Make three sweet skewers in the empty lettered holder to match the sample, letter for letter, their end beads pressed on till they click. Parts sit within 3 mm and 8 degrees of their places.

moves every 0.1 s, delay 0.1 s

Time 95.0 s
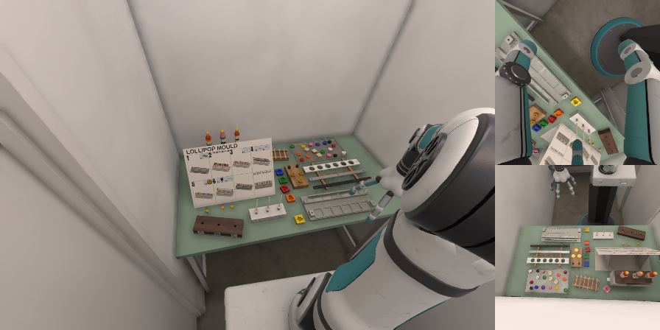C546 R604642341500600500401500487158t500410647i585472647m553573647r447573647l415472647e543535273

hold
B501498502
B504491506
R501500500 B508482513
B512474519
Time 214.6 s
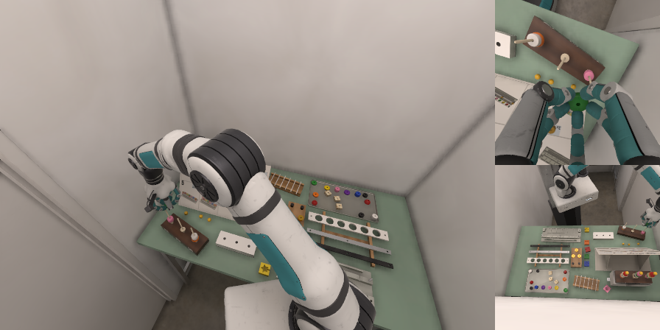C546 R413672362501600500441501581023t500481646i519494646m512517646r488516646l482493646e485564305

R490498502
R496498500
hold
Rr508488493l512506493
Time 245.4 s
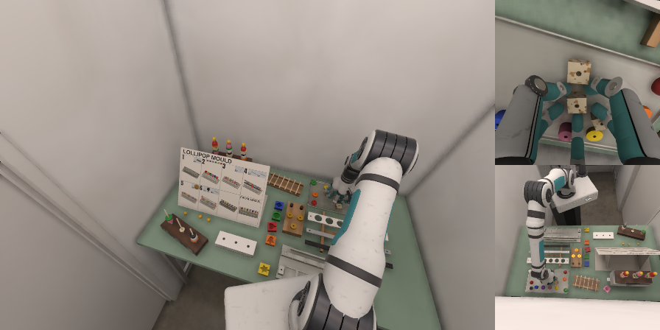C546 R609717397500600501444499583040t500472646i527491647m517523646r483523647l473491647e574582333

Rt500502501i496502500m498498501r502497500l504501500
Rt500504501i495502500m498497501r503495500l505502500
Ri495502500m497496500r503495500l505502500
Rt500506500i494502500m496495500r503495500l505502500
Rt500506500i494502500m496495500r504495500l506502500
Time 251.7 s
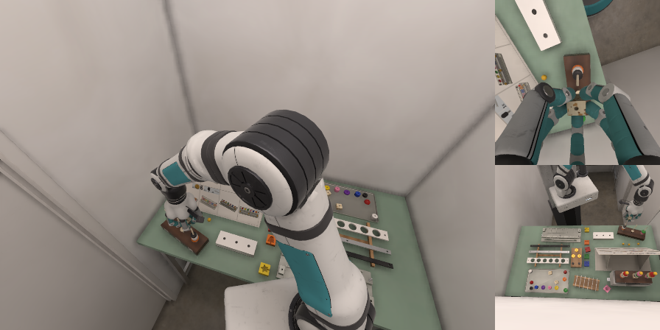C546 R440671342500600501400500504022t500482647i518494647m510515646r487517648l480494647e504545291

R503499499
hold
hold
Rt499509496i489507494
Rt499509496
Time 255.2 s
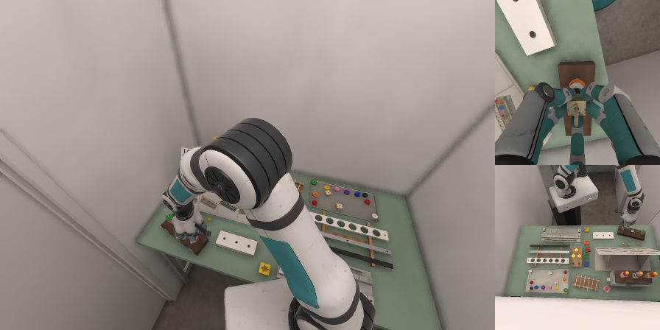C546 R441693341498600502400498499022t500482647i518494647m510515646r488517648l480494647e495552298

R501501499t499508496
Rt499508496
Rt499508496
Rt499508496
Rt499506497i493506496m491492494r509485491l514508492
Rt500502499i497502499m497497498r503495497l505503498
Rt500499500i501500500m500501500r500501500l499500500
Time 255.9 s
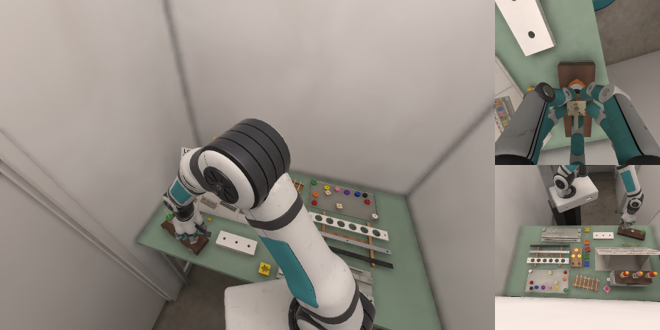C546 R441693341498600503400498499022t500482647i519494647m510515646r487517648l480494647e495553298

hold
Rt500499500i501500500m500501500r500500499
Rt500499500i501500500l500500499
Rt500497499i503499499m502502499r499501499l498499499
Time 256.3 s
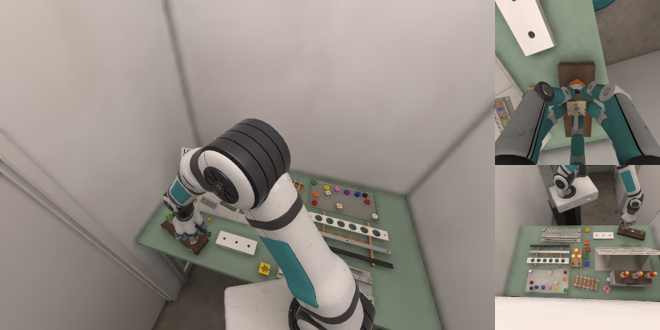C546 R441693341498600503400498499026t500480647i520493648m511517647r486519648l478494648e495553298

Rt500492499i508498499m504505499r497504499l494498499
Rt500490500i509497499m507508499r494507499l491497499
Rt500493501i507498500m505506501r496505500l494498500
Rm503504501
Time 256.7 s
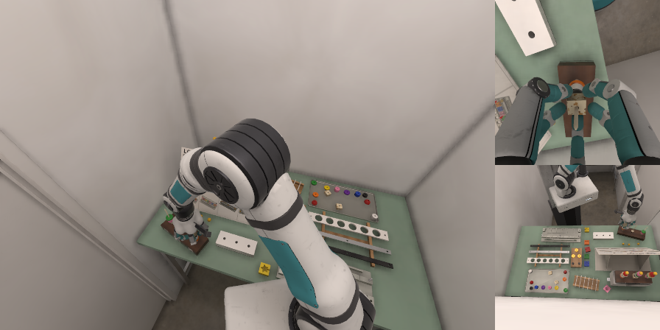C546 R441693341498600503400498499040t500472646i527491646m516522646r483523647l473492646e495553298

Rt500499500
hold
R501496499r501499500
R501492499l501500500
R502485499
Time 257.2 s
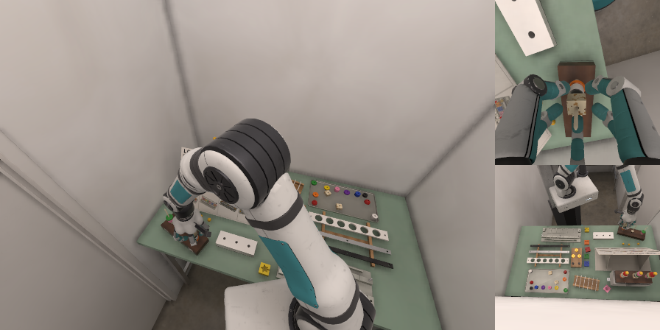C546 R441693340498600503400498499044t500470647i529491647m517524647r482525647l471491647e496552297

R502479499
R501472499
R500469499
R500474499
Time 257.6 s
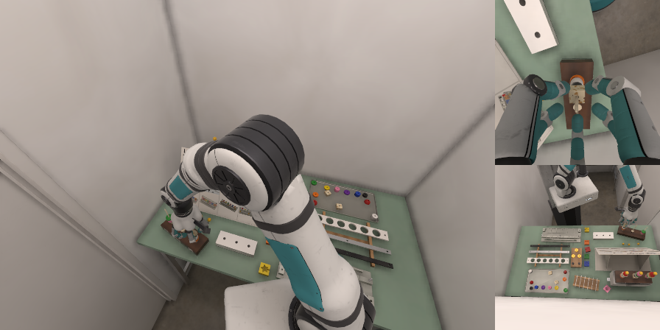C546 R441683340498600503400498499043t500470647i529491647m517524647r483524647l472491647e501547293

R501482499
R501491499
hold
R501499500
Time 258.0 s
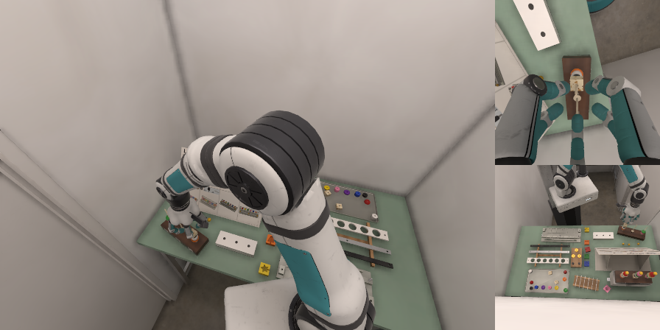C546 R441677340498600503400498499043t500470646i529491647m517524647r483524647l472491647e503546292

hold
R502499499t500502500i498500500m499499500r501499500l501500500
R506499499500501500500t500503499i496501498m497496498r503496498l505501498
R511499499500503501500t500501500i499500500m499499500r501499500l501500500
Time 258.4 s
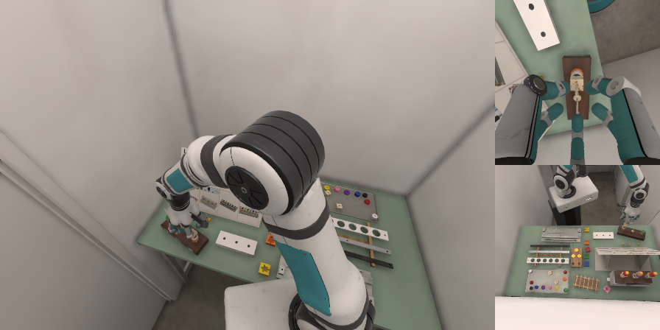C546 R442677340498600503400498500041t500471646i527491646m517523646r483523647l473491647e503546292

R520499500500505501500
R528499500500507500500i501500501m501501501
R537498500500510500500r499501500
R545498500500512500500
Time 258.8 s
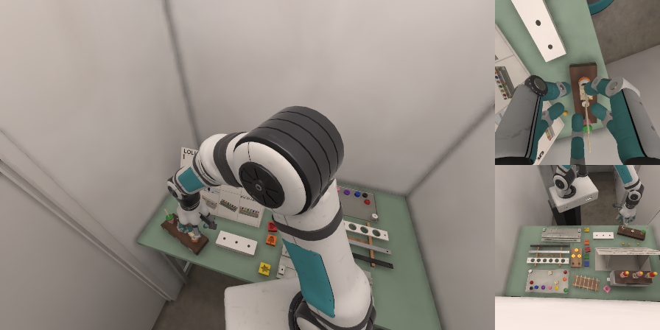C546 R453677341497600503401497510040t500471646i527491647m516523647r484523647l473491647e509543290

R552499500500513500500
R556500500500514500500
R557500501500515499500
R556499502499515499500
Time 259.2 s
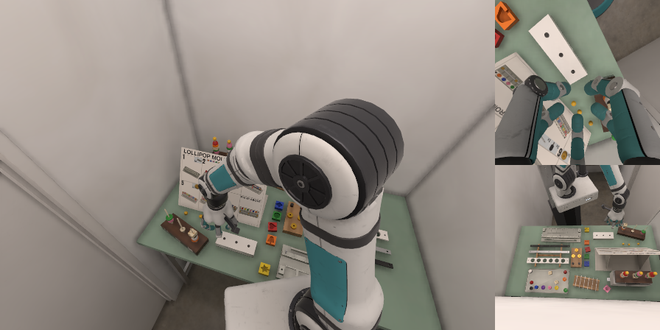C546 R476677341497600503405497531041t500471646i527491647m517523647r483523647l473491647e520539286

R556500505499515499500
R556501507500515499500
R555502509500515499500
R555504511500515499500
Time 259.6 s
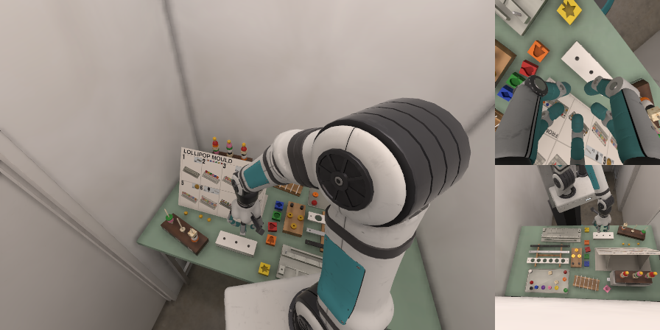C546 R499677344498600502414497551041t500471646i527491647m517523647r483523647l473491647e528537283

R554504514500515499500
R554504516500515499500
R553505518500515499500
R553506520500515499500
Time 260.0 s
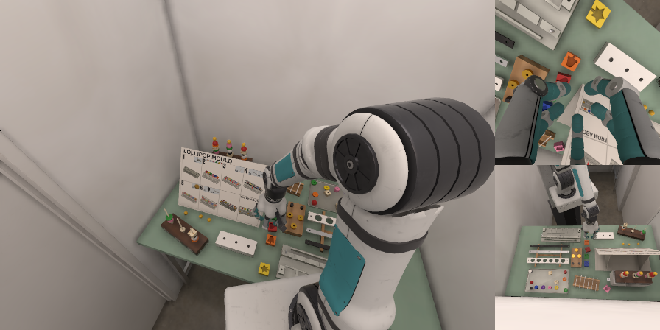C546 R522680350498600502428497569041t500471646i527491647m517523647r483523647l473491647e533537286

R553507522500515499500
R552507524500515499500
R551507525500515499500
R549508526500515499500
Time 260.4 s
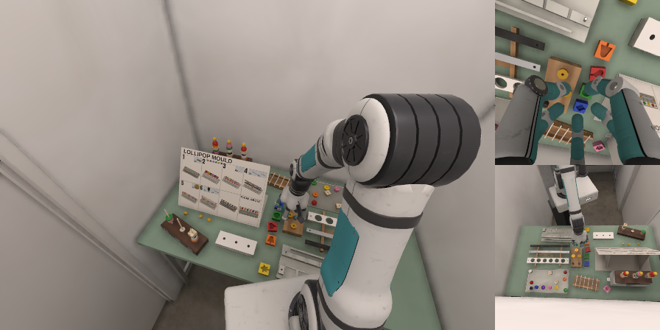C546 R543683360499600502445498584041t500471646i527491647m517523647r483523647l473491647e539540296

R548509528500515499500
R547509530500515499500
R546509532500516500500
R544508534500515500500
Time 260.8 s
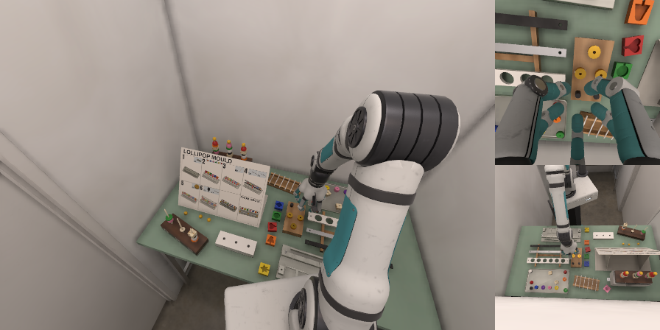C546 R563687372499600501466498594041t500471646i527491647m517523647r483523647l473491647e548546308

R542508535500515499500
R541509535500515499500
R539509535500515499500
R538509534500514499500
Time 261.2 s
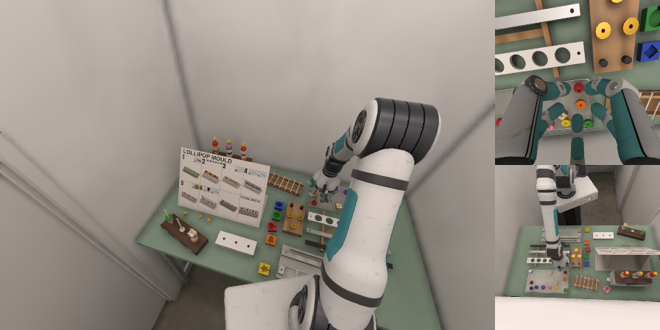C546 R581691387499600500488500599041t500471646i527491647m517523647r483523647l473491647e556556319

R536509532500513499500
R534510529501512500500
R529512526501511500500
R525516521501509500500
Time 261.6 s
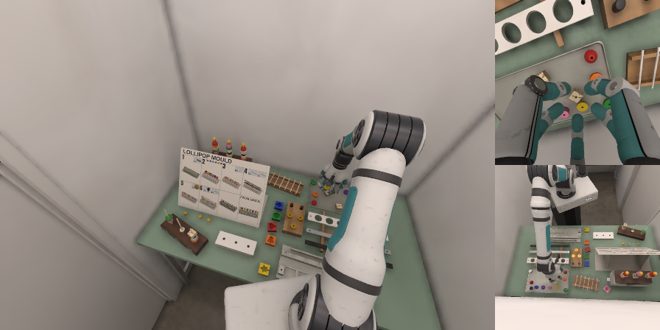C546 R595696400499600500506500600041t500471646i527491647m517523647r483523647l473491647e564568328

R517520514500505499500
R510523508500502499500
R504523503
R502521501
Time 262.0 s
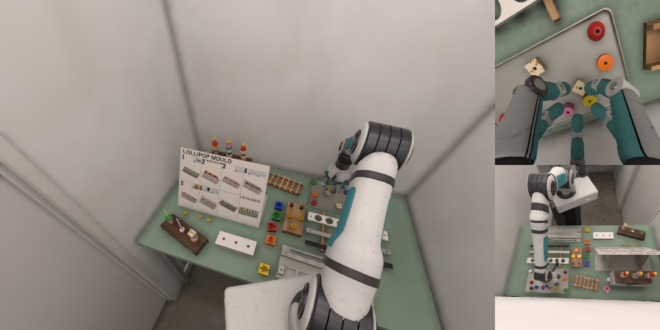C546 R601706405500600499511501599041t500471646i527491647m517523647r483523647l473491647e568578333

R501516500
R500513499501500500500
R499509499
R499505499
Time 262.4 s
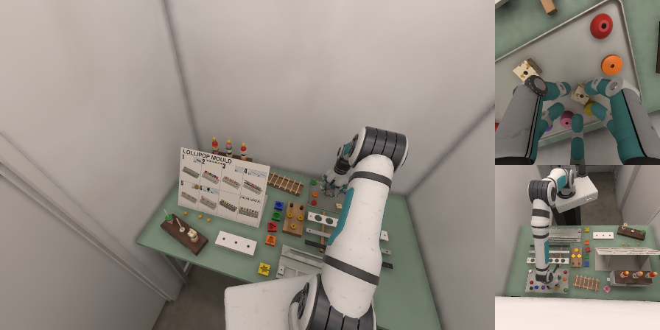C546 R601712405500600500511500599041t500471646i527491647m517523647r483523647l473491647e569582335

hold
R500500499
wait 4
R498499499
hold
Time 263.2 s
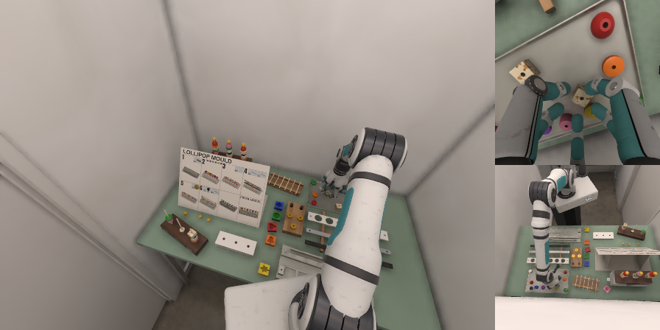C546 R601713405500600500511500599041t500471646i527491647m517523647r483523647l473491647e569582335

hold
hold
R499500499
R499501500
R498504500
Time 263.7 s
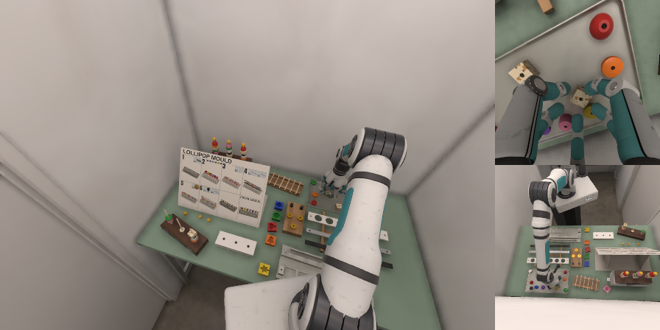C546 R601713405500600500511500599041t500471646i527491647m517523647r483523647l473491647e569582336

R498506500
R499507499
R500505499
R500503499
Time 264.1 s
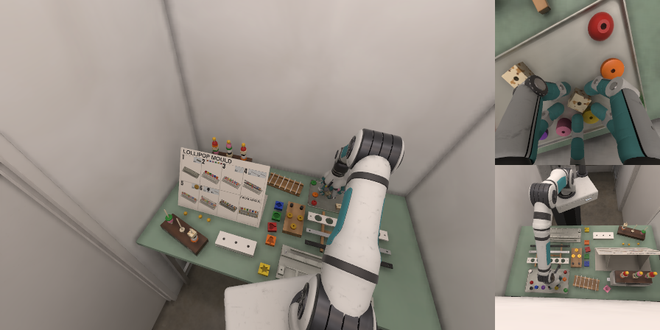C546 R600716405500600500511500599041t500471646i527491647m517523647r483523647l473491647e569584337

R500502499
hold
hold
hold
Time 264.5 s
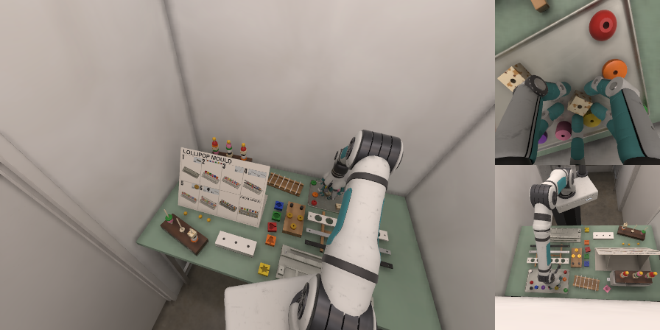C546 R600717405500600500511500599041t500471646i527491647m517523647r483523647l473491647e569585337

Rt500503500i497501500m498497500r502497500l503501500
Rt500505500i495502500m497496500r503496500l505502500
Rm497496500r503496500
Rt500505500i495502500m497495500r503496500l505502500
Rt500505500i495501500m497495500r503496500l505502500
Rt500505500i495501500m497495500r503496500l505502500
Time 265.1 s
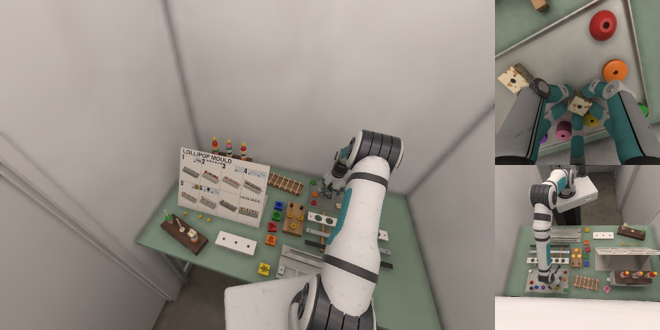C546 R600717405500600500511500599028t500478646i521493647m514518647r487518647l478493647e569585337

Rt500505500i494502500m499500499r503496500l501500499
Rt500501500i499500499r503495500l500500499
Rt500503499i494502497m495494497r503496498l507502497
Rt500506496i489504494m491488494r506491494l514504494
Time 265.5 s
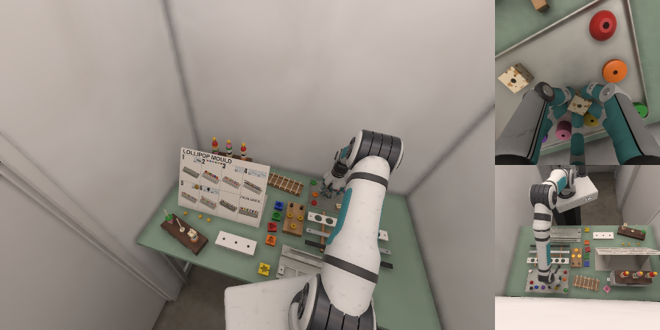C546 R600717405500600500511500599024t500480647i520493647m513517647r488516648l479493647e569585337

Rt500511494i483505491m489484491r510488490l518506491
Ri483506491
Rr509489492
Rr509490493
hold
R499497499
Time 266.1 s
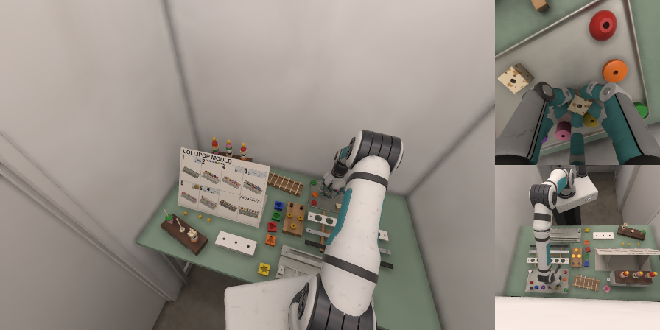C546 R600717405500600500511500599022t500482646i519493647m512517647r489514646l480493647e569585337

R499494499
R499489499
R500484499
R499478498
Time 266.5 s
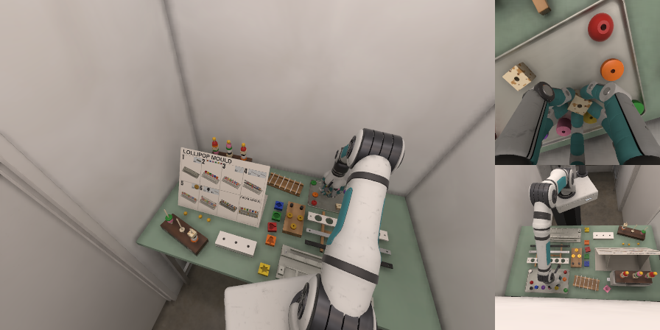C546 R600713405500600501511500599022t500482646i519493647m512517647r489515646l480493647e569582336

R497473496500499500500
R492468491500497500500
R486467485500496500500
R478470478500496500500
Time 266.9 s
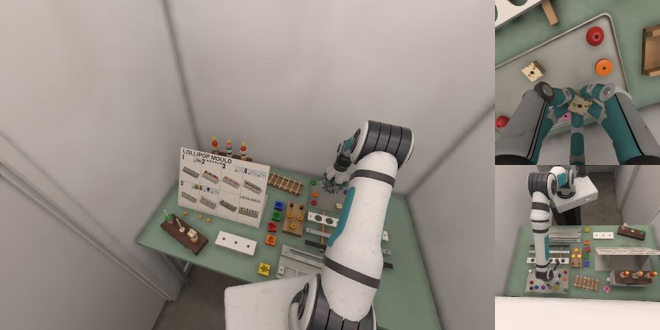C546 R597701402500600501507499600022t500482646i519493647m512517647r489515646l480493647e565572330

R469476472499496500500
R463482468499496500500i483506490m491485491l516506492
R461485466500496500500
R460486464500495500500
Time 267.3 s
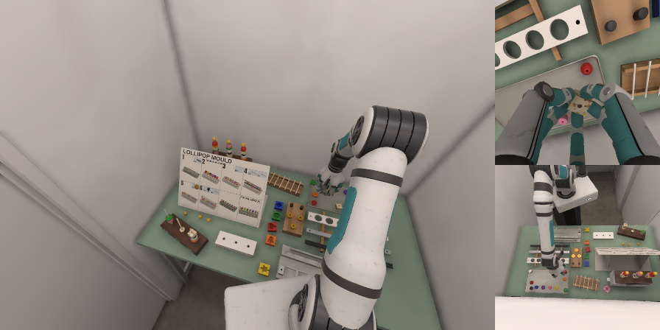C546 R582692389500600501501499600022t500482646i519493647m513516647r489515646l480493647e557558321

R460485464499495501500
R460485466499496501500
R459486467500496501500
R458486468500495500500
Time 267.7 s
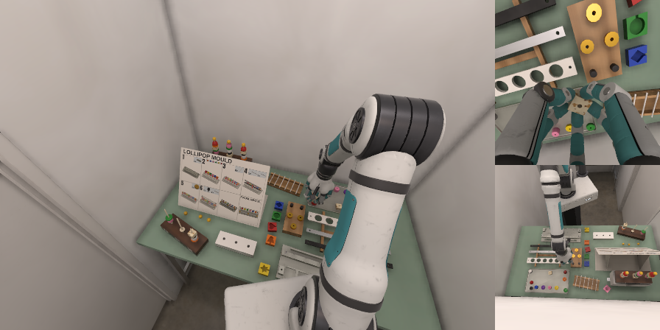C546 R565686375500600501494499600022t500482646i519493647m513516647r489515646l481494647e548547309

R457486469499495500500
R455487471499496501500
R455488472499496501500i484507490r510491493
R454487474500495501500
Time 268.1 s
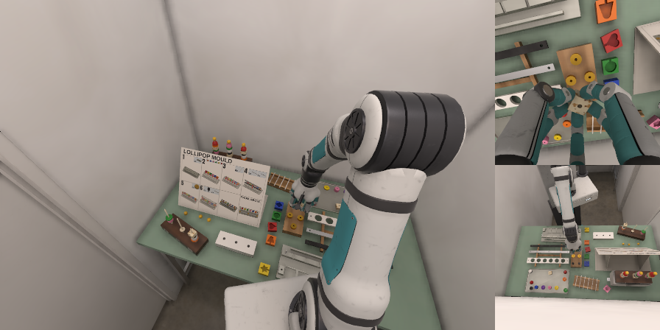C546 R546681363500600500488500599022t500482646i519493647m513516647r489515646l481494647e540541297

R453487476500495501500
R453488477499495501500
R452489478499495501500
R451489480500496501500
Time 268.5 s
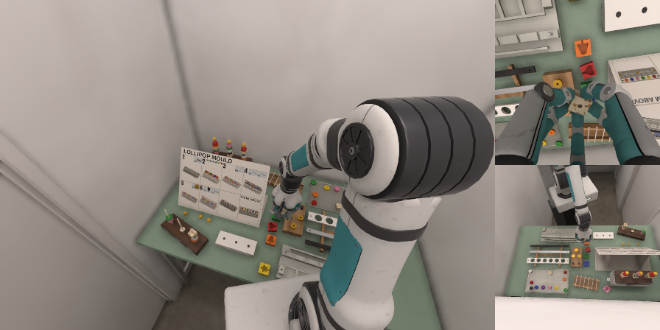C546 R525676353500600500480500598022t500482646i519493647m513516647r490515646l481494647e534537286

R451490482500496501500
R450491485499495501500
R448492488499495501500
R447493492500495501500
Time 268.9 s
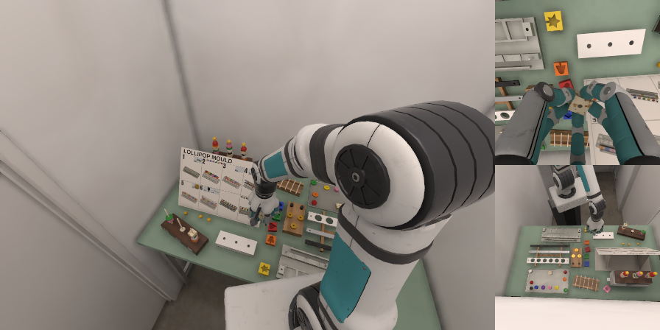C546 R503672347501600500474500597022t500482646i519493647m513516647r490515646l481494647e530536281

R446493495500495501500
R446495498499495501500
R446496501499496501500
R447498504500496501500
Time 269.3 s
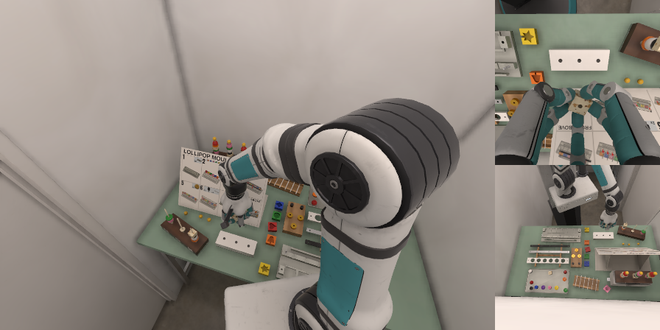C546 R477670346501600500467500594022t500482646i519493647m513516647r490515646l481494647e523538285

R448499505500495501500
R448500507500495501500
R447499507500496501500i484508491r509490493l515505493
R447499506500496501500
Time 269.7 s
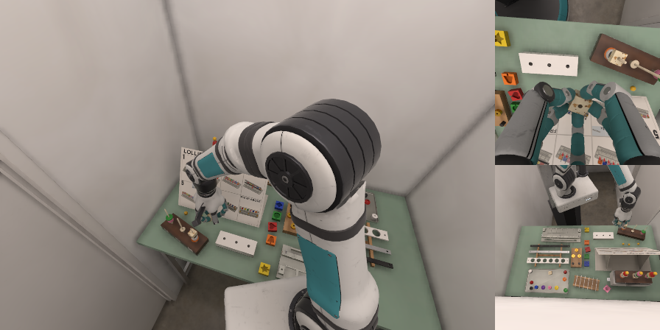C546 R457670348501600500461500592022t500482646i519493647m513516647r490515646l481494647e511542291

R448499505500495501500
R452499505500495501500
R457499505500496501500
R465499504500497501500
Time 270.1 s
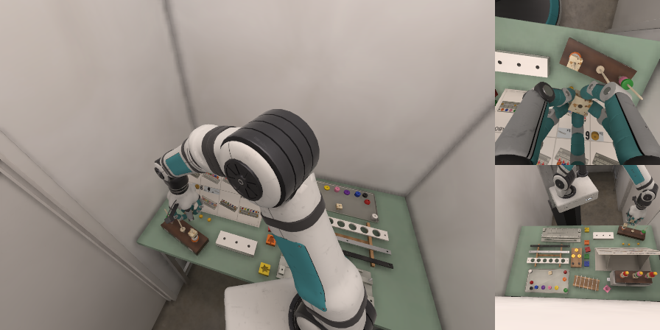C546 R436671351501600500455500589022t500482646i519493647m513516647r490515646l481494647e500549296

R472499503500498501500
R479499501500498501500
R486499500
R493498500
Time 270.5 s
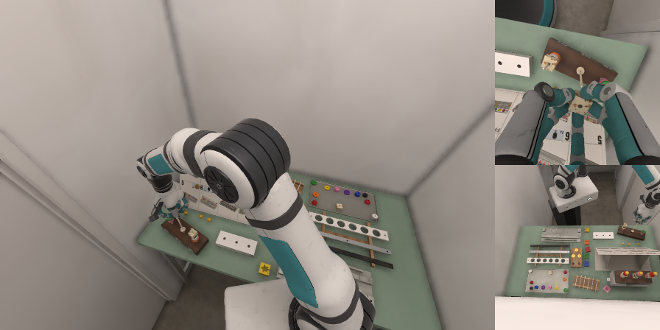C546 R426671352500600500452500588022t500482646i519493647m513516647r490515646l481494647e494553298

hold
hold
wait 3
R502499500
R503499500t501508495i484509490m490485491l514505492
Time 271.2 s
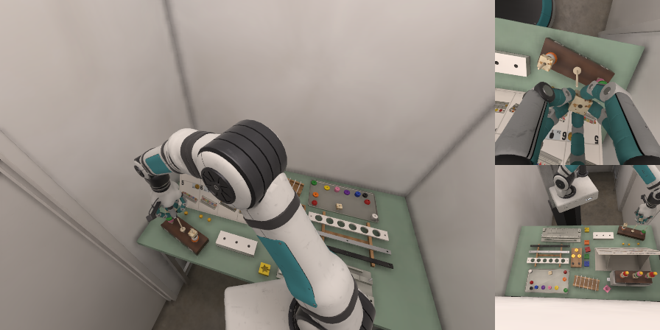C546 R425670352500600500452500588022t500482646i519493647m513516647r490515646l481494647e494554299

hold
hold
hold
R501501498501500500500
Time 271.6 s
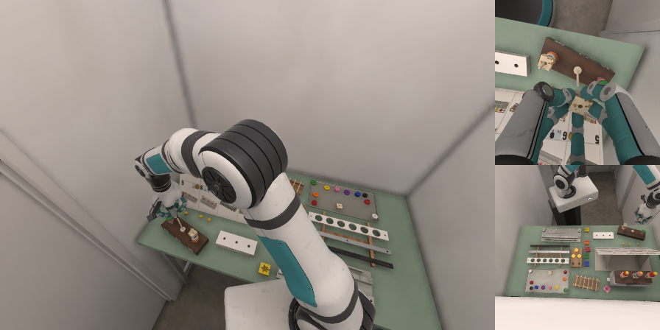C546 R426670352500600500452500588022t500482645i520494647m513517647r490515646l481494647e494553299

R502504498501501501500
R503509498501502501500
R503512498501502501500
R502513498
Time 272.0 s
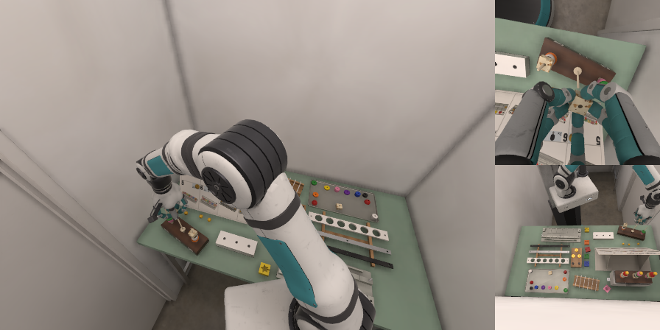C546 R426674352499600501454499589022t500482645i520494647m513517647r490515646l481494647e493554299

R502512498
R502511498t501508496l513505493
R501510499
R501507500
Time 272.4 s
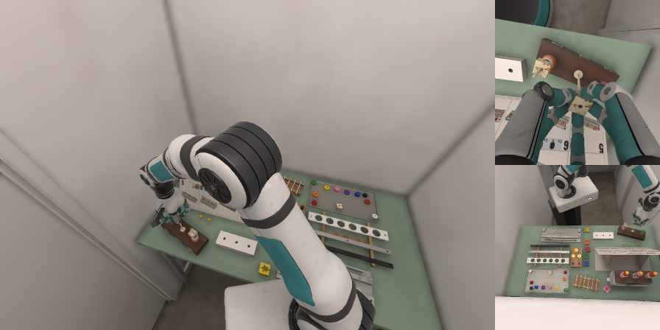C546 R426679352499600501454498589022t500482645i520494647m513517647r490515646l481494647e492556300

R501505500t501508496
R501503499t501508496
R501502499t501508496
Rt501507496
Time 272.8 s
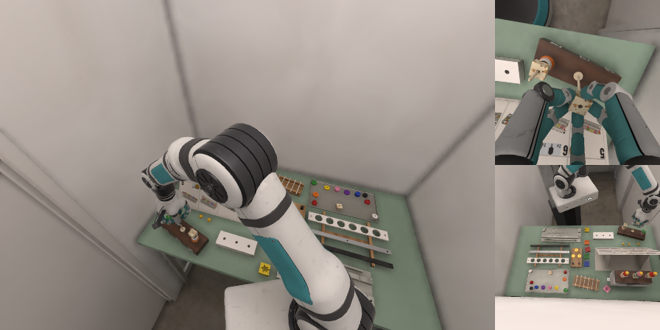C546 R426682352499600501454498589022t500482645i520494647m513517647r490515646l481494647e491557301

Rt501507496
Rt501507496
Rt501507496
Rt501507496m489484490
R501501499t501507497
R501505499t501507497l512506493
R501511499t501507497
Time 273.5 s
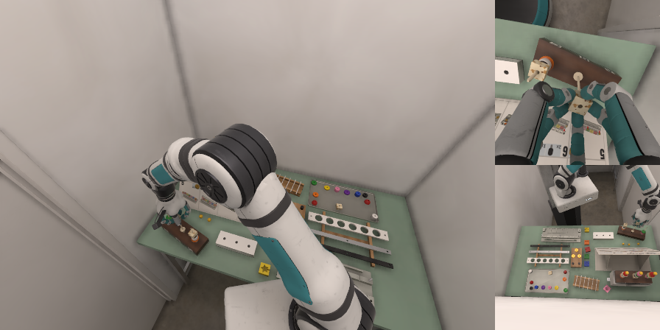C546 R426683352499600501454498589022t500482645i520494647m513517647r489515646l481494647e490557301

R501515499t501507496
R501520499t501507496
R502523499t501507496
R502523499t501507497
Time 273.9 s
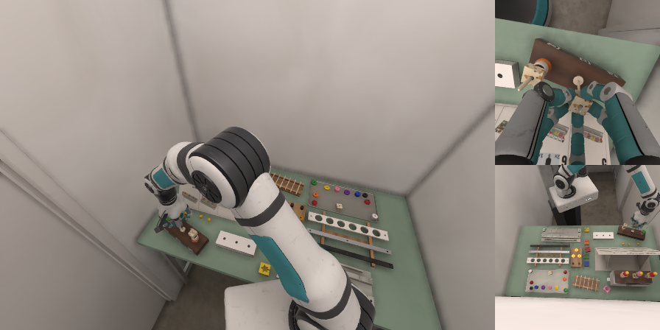C546 R426690352499600501454498589022t500482645i519494647m513517647r489515646l481494647e487561304

R501521499t501507497l512505494
R501518499t501507497
R501515499t501507496
R501511499t501507496
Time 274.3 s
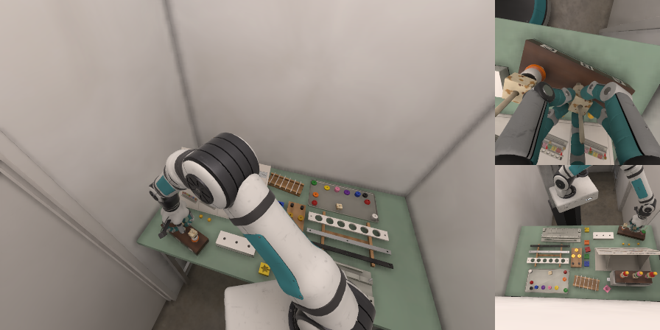C546 R426699352499600501454498589022t500482646i519494647m513517647r489515646l481494647e484565306

R501508499t501507496
R501505499t501507497
R501503499t501507497
Rt501507497
